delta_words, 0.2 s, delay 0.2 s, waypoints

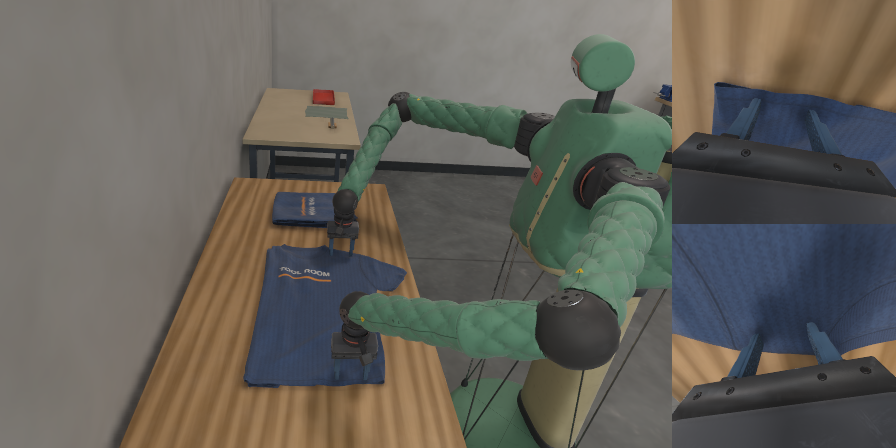R 75 896 1447, 0 100 0, -100 0 -4, 62. L 95 896 857, 0 100 0, -100 0 -4, 62. Base. Camera 910, 3 47 88, 100 -6 0

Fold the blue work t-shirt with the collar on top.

R left 5 down 3 tipright 1 close 15 L left 5 down 3 tipright 1 close 10 B500500500
